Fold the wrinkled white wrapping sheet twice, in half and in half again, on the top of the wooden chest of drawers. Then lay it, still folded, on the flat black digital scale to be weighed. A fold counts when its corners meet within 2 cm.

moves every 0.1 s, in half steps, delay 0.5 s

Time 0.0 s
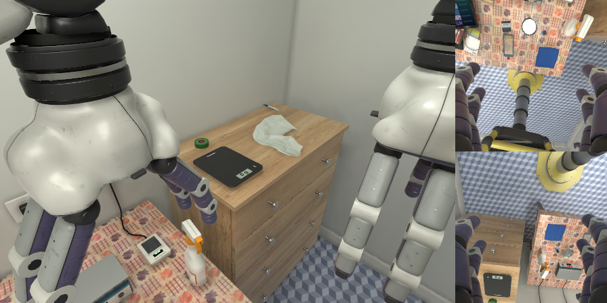C532 R563575319500600500440500420202t530383735i529616735m471616735r471384735e679470313 L469575304500600500561500580202t529617735i529383734m471383734r471617734e394536226

hold
R500500509500496500500e501510518
R499500526503488499500e502526545
R498502548505480498500e503544572
R500504564505474498500e500560590
R500504572508470497500e501566593
R501504575508468497500
R499502574508468497500e498534539
R498500572511468496500
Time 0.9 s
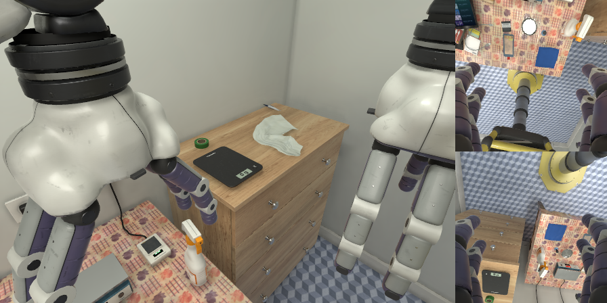C532 R563575323500600502445502417202t530383735i529616735m471616735r471384735e680472317 L469575304500600500561500580202t529617735i529383734m471383734r471617734e394536226

R499502574511470496500
R502504573511470496500e503522523
R501504575512468499500
R499504574512470499500
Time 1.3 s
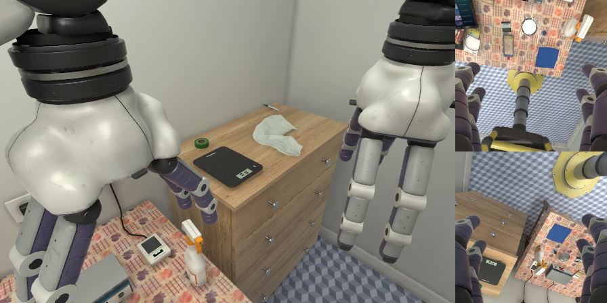C532 R564575339501600506467506406202t530383735i529617735m471616735r471384735e681485335 L469575304500600500561500580202t529617735i529383734m471383734r471617734e394536226

R500504572512470499500
R500504572512470497500e509524519
R501504575512468497500
R500506577512468499500
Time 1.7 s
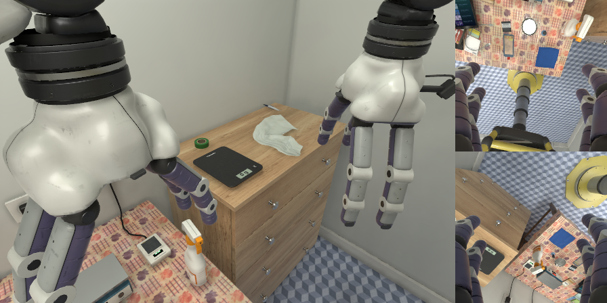C532 R564576355501599512492512401202t530383735i529617735m471616735r471384735e681491342 L469575304500600500561500580202t529617735i529383734m471383734r471617734e394536226

R499506574512470499500
R502506573512470499500e512526517
R501506575513470500500
R501506575512470499500
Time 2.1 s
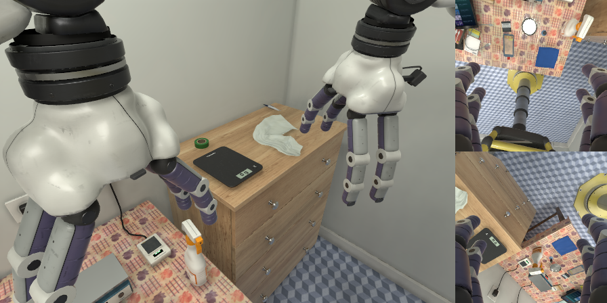C532 R563576372499598518517518403202t530383735i529617735m471616735r471384735e682497346 L469575304500600500561500580202t529617735i529383734m471383734r471617734e394536226

R501504575512470497500e507526514
R498504576513470495500
R500508577514470493500
R499506574514472493500
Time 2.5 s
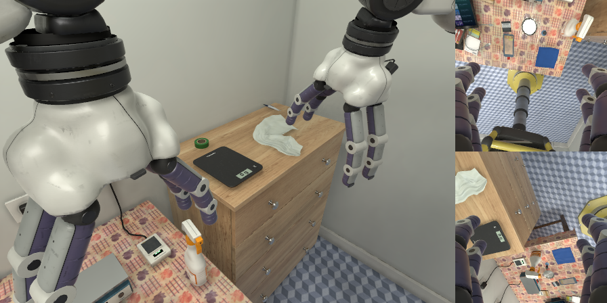C532 R563578389495597523541523412202t530383735i529617735m471616735r471384735e684503351 L469575304500600500561500580202t529617735i529383734m471383734r471617734e394536226

R500508572515472491500e492514514
R499510574516472490500
R499512574516472490500
R499508574516472490500
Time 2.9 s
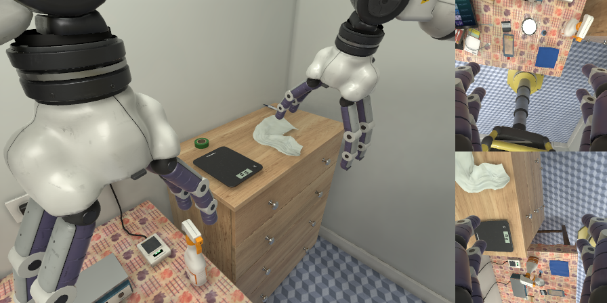C532 R563579405492596527562526426202t530383735i529617735m471616735r471384735e684508354 L469575304500600500561500580202t529617735i529383734m471383734r471617734e394537226

R499508574516474490500
R499512574516472490500
R497514573517472492500
R500512572517472492500
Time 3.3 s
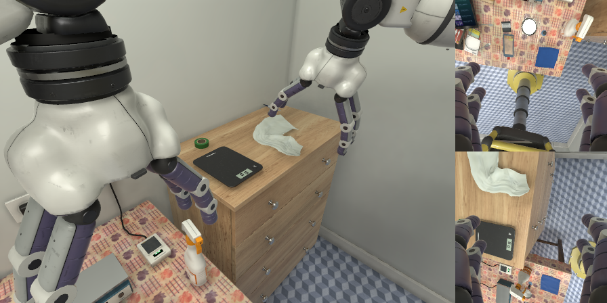C532 R564581422493594533579526445202t530383735i529617735m471616735r471384735e682511357 L469575304500600500561500580202t529617735i529383734m471383734r471617734e394536226

R502512573515472491500
R499512574515472491500
R499514574516472490500
R501514575516472490500
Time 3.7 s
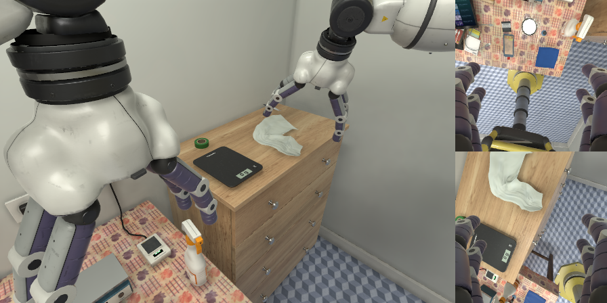C532 R563583439493592539592522466202t530383735i529617735m471616735r471384735e679513360 L469575304500600500561500580202t529617735i529383734m471383734r471617734e394536226

R501516575515472491500e500526513
R501518575517470492500
R501518575517470492500
R500514572515472491500
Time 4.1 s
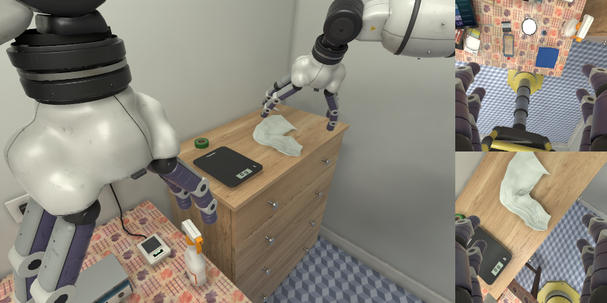C532 R563586455490589545598516490202t530383735i529617735m471616735r471384735e676516362 L469575304500600500561500580202t529617735i529383734m471383734r471617734e394536226

R500512564514476493500
R501510551511482494500
R502506529510490498500e504514506
hold
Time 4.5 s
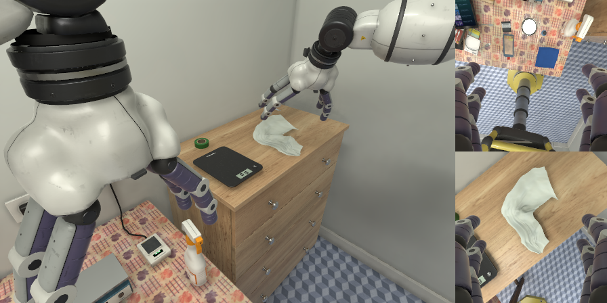C532 R564590472486586550599508514202t530383735i529617735m471616735r471384735e674521366 L469575304500600500561500580202t529617735i529383734m471383734r471617734e394536226

hold
hold
R497502503t500501500i500499500m500499500r500501500
R492508514502496501500t500512500i500488500m500488500r500512500
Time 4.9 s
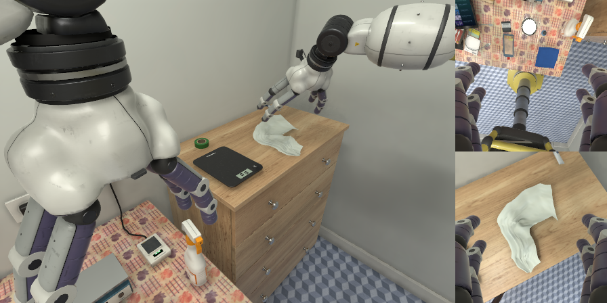C532 R564593485483583553595500531202t530383735i529617735m471616735r471384735e672524368 L469575304500600500561500580202t529617735i529383734m471383734r471617734e394536226

R484514526502490501500
R475522539504484502500t500510500i500489500m500489500r500511500
R470528552505482502500t500506499i500490499m500490499r500510499
R467530558506480505500t500505500i500489500m500489500r500511500
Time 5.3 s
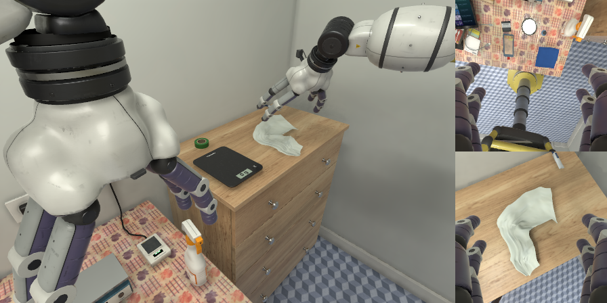C532 R563593485482582555595500532202t530383735i529617735m471616735r471384735e673525369 L469575304500600500561500580202t529617735i529383734m471383734r471617734e394536226

R467530558508480506500t500506500i500489500m500489500r500511500e475526517
R469528558508480506500t500507500i500488500m500488500r500512500
R467528558510480507500t500508500i500489500m500489500r500511500
R467532558508480506500t500508500i500489500m500489500r500511500e464530516
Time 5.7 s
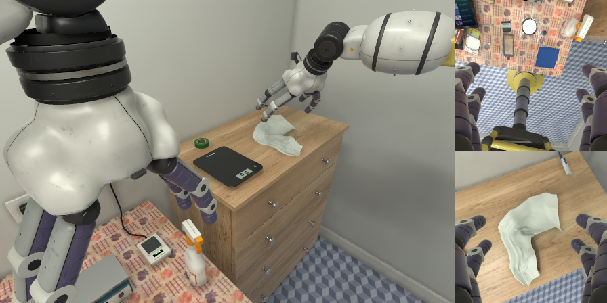C532 R559596492477581554592500540181t530396735i529603735m471603735r471397735e670528371 L469575304500600500561500580202t529617735i529383734m471383734r471617734e394536226

R467530558509480504500t500509500i500488500m500488500r500512500
R472520547509484504500t500509500i500488500m500488500r500512500e462528511
R481518533507490503500t500509500i500488500m500488500r500512500e470512504
R492508518t500509500i500488500m500488500r500512500
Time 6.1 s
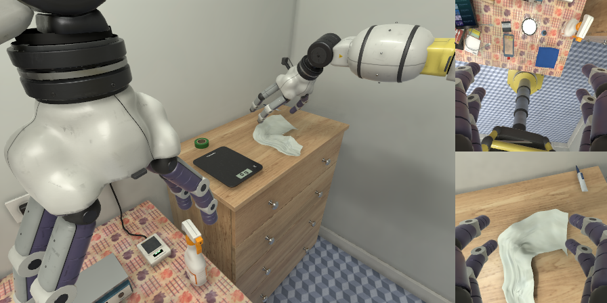C532 R551603505466579552584501554158t530405735i529588735m471588735r471412735e662534375 L469575304500600500561500580202t529617735i529383734m471383734r471617734e394536226

Rt500510500i500488500m500488500r500512500
R500496500504502502500t500510500i500488500m500488500r500512500
Rt500510500i500488500m500488500r500512500
Rt500511500i500488500m500488500r500512500
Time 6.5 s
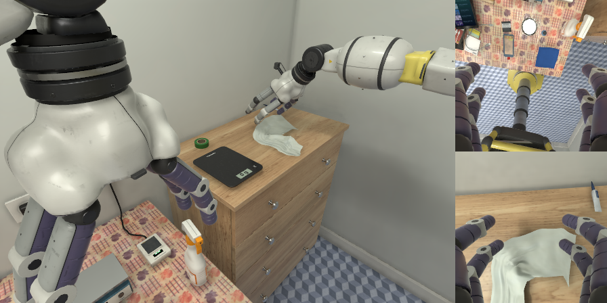C532 R544609515457576549575500566133t530416735i529574735m471574735r471426735e651542379 L469575304500600500561500580202t529617735i529383734m471383734r471617734e394536226

Rt500512500i500488500m500488500r500512500
Rt500512500i500488500m500489500r500511500
Rt500512500i500495500m500495500r500505500
Rt500512500i500496500m500495500r500505500
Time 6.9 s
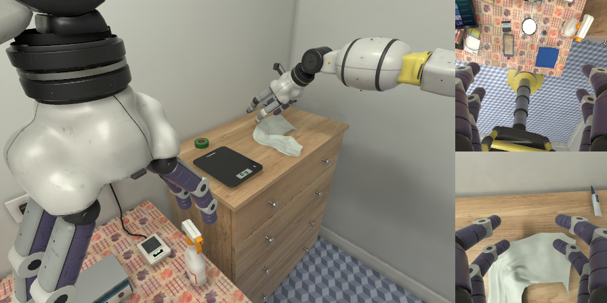C532 R544609517456574550575500566106t530428735i529560735m471560735r471440735e649542379 L469575304500600500561500580202t529617735i529383734m471383734r471617734e394536226

Rt500512500i500498500
Rt500505499i500489498m500489498r500511498
Rt500504500i500499500m500499500r500501500
R500504500t500502500
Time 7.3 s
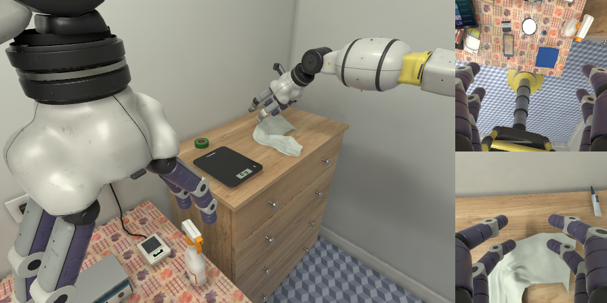C532 R544609517456574551575500566077t529443735i529546735m471546735r471454735e650542379 L469575304500600500561500580202t529617735i529383734m471383734r471617734e394536226

R499510502
R499518502e494498499
R497524503m500501500r500499500
R495528502e489498499
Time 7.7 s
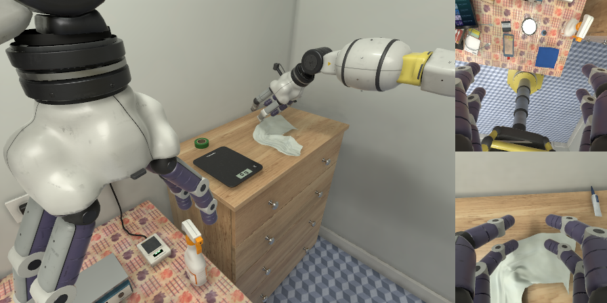C532 R544609517456574551575500566059t529455734i529539734m471539734r471461734e650542379 L469575304500600500561500580202t529617735i529383734m471383734r471617734e394536226

R497530503e487496500
R499528502
R501522503e491498500
R499514502
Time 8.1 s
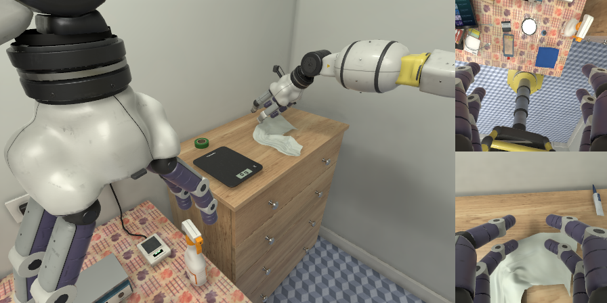C532 R543612517456574551575500566060t529457734i529543735m471542735r471458735e649542379 L469575304500600500561500580202t529617735i529383734m471383734r471617734e394536226

hold
hold
R500500500
hold
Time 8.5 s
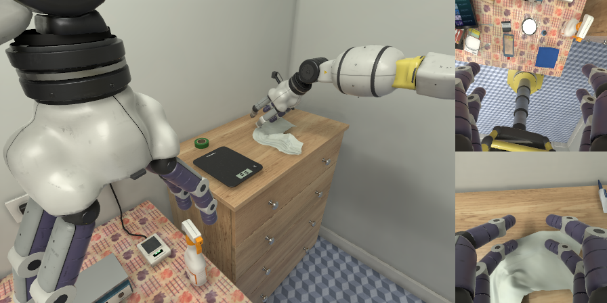C532 R543618518456574551575500566060t529457734i529543735m471543735r471457735e647542379 L469575304500600500561500580202t529617735i529383734m471383734r471617734e394537226

hold
hold
hold
hold
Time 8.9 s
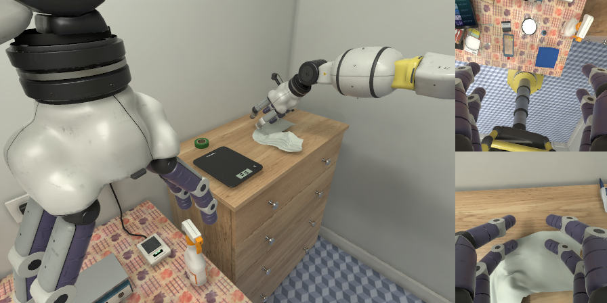C532 R543619518456574551575500566060t529457734i529543735m471543735r471457735e646542379 L469575304500600500561500580202t529617735i529383734m471383734r471617734e394537226

hold
R500508500
R500514500e497498501
R500518500
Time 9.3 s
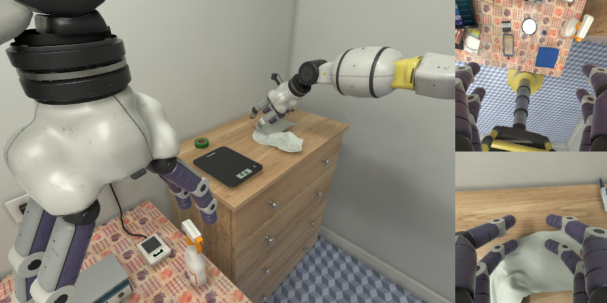C532 R542619518456574551575500566060t529457734i529543735m471543735r471457735e646542379 L469575304500600500561500580202t529617735i529383734m471383734r471617734e394537226

R500514500
R503510499
hold
hold
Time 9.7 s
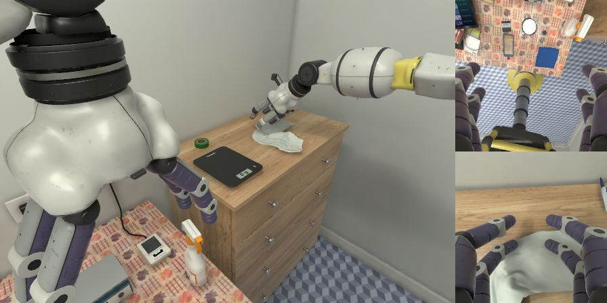C532 R542620518456574551575500566060t529457734i529543735m471543735r471457735e646542379 L469575304500600500561500580202t529617735i529383734m471383734r471617734e394537226

Rr500499500
hold
Rm500501500
hold
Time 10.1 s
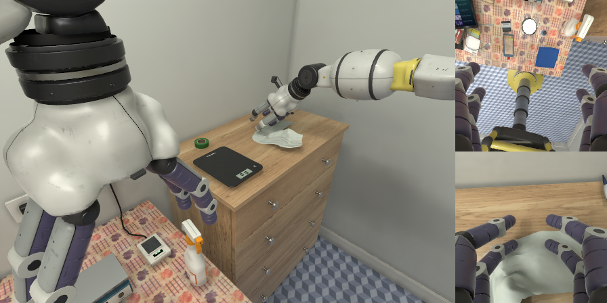C532 R542622518456574551575500566060t529457734i529543735m471543735r471457734e646542379 L469575304500600500561500580202t529617735i529383734m471383734r471617734e394536226

Rt500505500i500495500m500496500r500504500
hold
Rt500505500i500495500
Rt500505500i500495500m500495500r500505500
Rt500505500i500495500m500495500
Rt500505500i500495500m500495500r500505500
